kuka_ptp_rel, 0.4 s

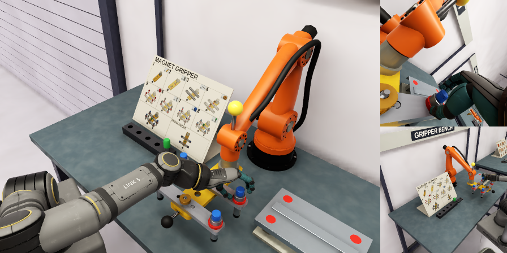R joints -76 -61 -86 125 -134 46 84, 506 -237 183, 44 -25 -86, 77 -40 50, 40, tips 13 13 105, 17 66 106, 3 66 105. Torso joints 555. Base. Camera 105 -602 782, 45 67 -60, 83 -55 1

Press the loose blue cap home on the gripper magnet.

PTP_REL {A1 0.64, A2 4.76, A3 2.93, A4 -3.80, A5 14.08, A6 -1.91, A7 -8.32}
GRIP(40.0)
